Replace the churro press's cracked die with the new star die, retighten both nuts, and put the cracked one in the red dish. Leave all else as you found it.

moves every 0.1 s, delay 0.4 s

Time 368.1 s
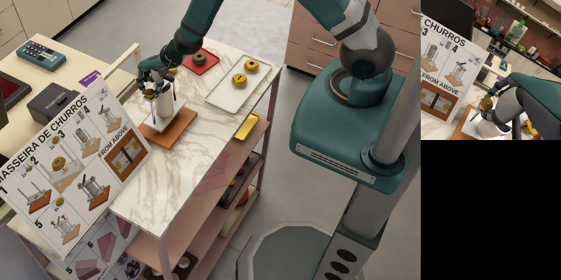C552 R458730478489597480421504561011t512529623i521564625m506545563e528601458

Rt501503500i500497499
Rt499498500i499501500
Rt500496500i500503500
Rt502492500i500507500m500500502
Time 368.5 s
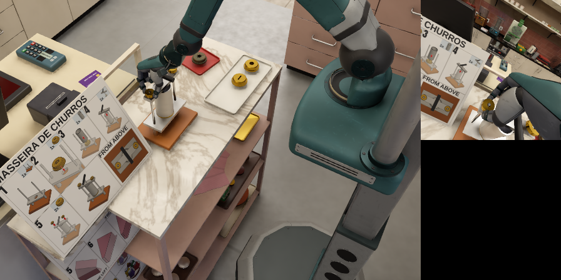C552 R458730477489597480421503561012t510528623i516564625m506545563e528601458

Rt504491500i500509499m500499505
Rt504495501i500508500m500499506
Ri500503500m500500506
R500499500501499500500t502501500m500500506
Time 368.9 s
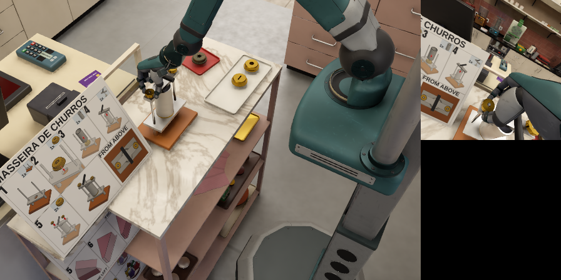C552 R458730477489597480421503561015t509526624i515567625m506545563e528601458

R499500500502496498500m500499505
R499500500504493497500t501501500i500499500m500499504
R499500500505491496500
R499500499506489496500
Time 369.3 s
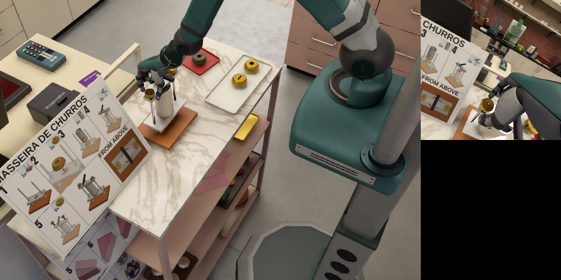C552 R458730477489597480421504562027t513518624i515576625m506544569e528601458

R498500498507487496500
R498500498508486496500
R499499498509485496500
R500499499509484496500
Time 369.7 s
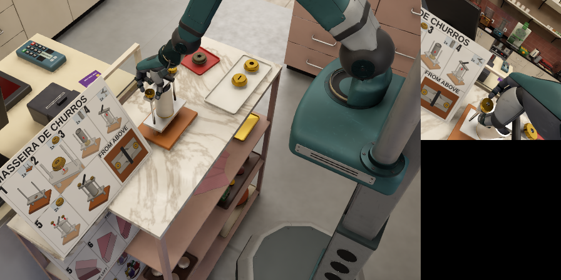C552 R458730477494599484417504555024t514519624i515574625m506543574e528601458

R500499498510484497500
R499500498510484498500
R499500498511483498500
R500500498511483498500
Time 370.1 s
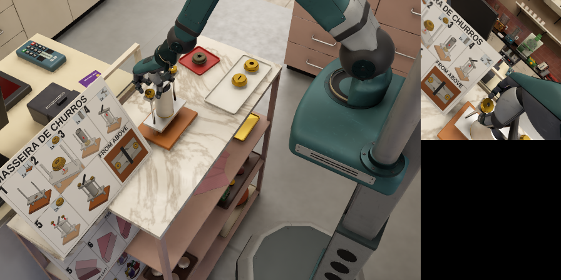C552 R458730477502600495408504538024t514520624i515574625m506543574e528601457

R501500497511484499500
R501501497511485500500
R501501498510486500500
R501501498510487500500
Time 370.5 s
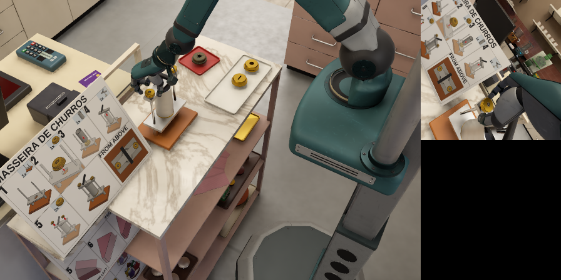C552 R458730477505599511401503516024t514520624i515574625m506543574e528601456

R501500498510488501500
R501500498509489501500
R501501498508490501500
R501501498507492502500
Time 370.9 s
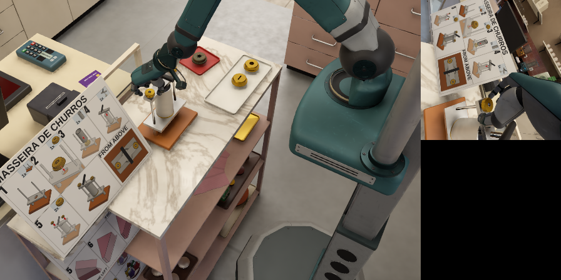C552 R458730477502596527400503495024t514520624i515574625m506543574e527601455

R501501499506493502500
R501500499505495501500
R500500500
R500500500501499500500
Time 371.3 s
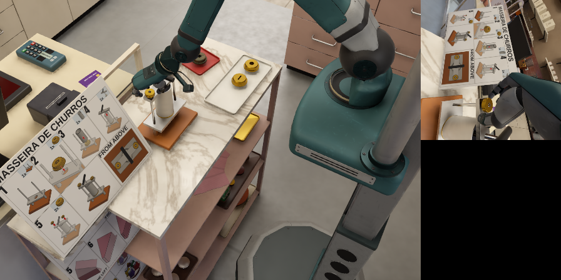C552 R458730477495592539402504479024t514520624i515574625m506543574e527601454

hold
Rt501505500i500496500
hold
Ri500496500
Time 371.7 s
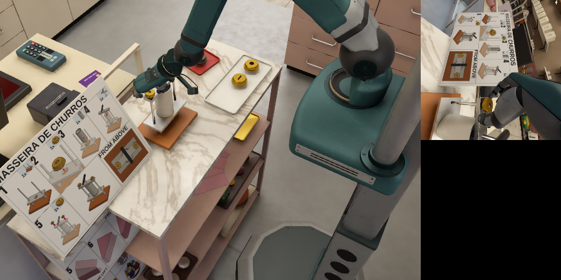C552 R458730476491589544404504472024t514520624i515574625m506543574e527601454

Rt500504500i500496500
Rt500504500i500496500
Rt500504500i500496500
Rt500499500i500495500
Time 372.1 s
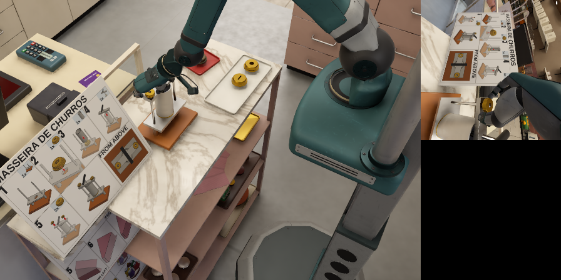C552 R458730476490589544404504472020t515523624i515572625m506543574e527601454

Rt500499500i500495500
Rt501510498i501491498m500500499
Rt502523493i503480493m500500497
Rt503530489i504474489
Ri504474489m500500497
Rt502521494i504480493m500500497
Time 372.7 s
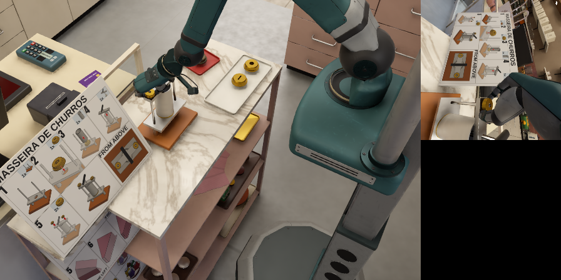C552 R458730476490589544404504472015t515525625i515567626m506543574e527601454

R500500500499501500500t503525491i504475490m500500497
R500500501497503500500t503524492i504477491m500500497
R499499501495506499500t502517495i503484495m500500497
R499499502493508498500t503517495m500500497
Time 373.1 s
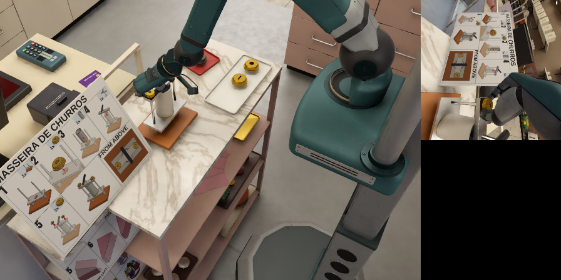C552 R458730476491589544404504472011t515528624i515565625m507544571e527601454

R499499502492509498500t504521493i504480493m500500497
R499499502491511498500t504525491i503477491m500500497
R499500503490512499500t505528490i504474490
R500499503490513499500t506532488i504472488m500501498
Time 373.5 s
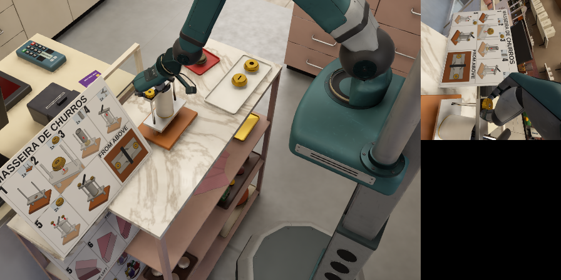C552 R458730476494591540403503477012t514527624i515565625m507544567e527601454

R500499503490514499500t508534487i505472488
R500500502489515499500i501471487
R500500502490515500500
R500500502491513501500t510533487
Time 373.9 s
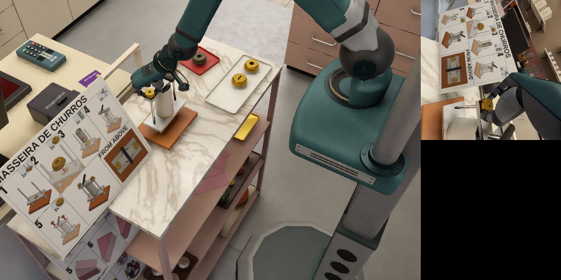C552 R458730477500596529400503492012t512527624i518564625m507544564e527601455

R500500501492512501500
R500500500493511501500t511532486i501472487
R500500500495508501500t513532486
R500499499497504500500
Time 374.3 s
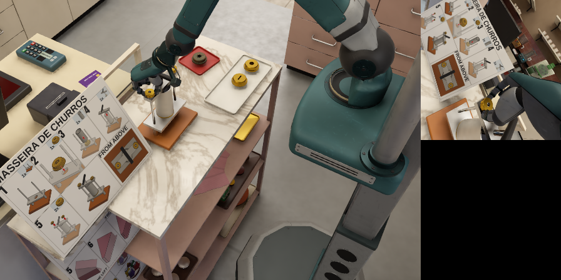C552 R458730477505599514401503512011t511528624i519564625m507545563e527601456

R500499499
Rt516531487
R500499499500500500500
Rt511520494i501483494
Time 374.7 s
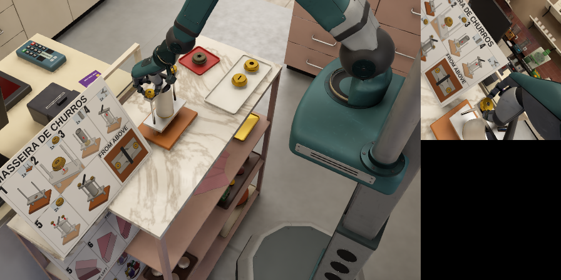C552 R458730478504600505403503525010t509529623i519563625m507545563e528601457

Rt502504499i500497499
Rt500498500i500502500
Rt500497500i500503500
Rt502490500i500508500m500500502
R500500500t506489500i498512500m500499506
R500500501t506491500i497509500
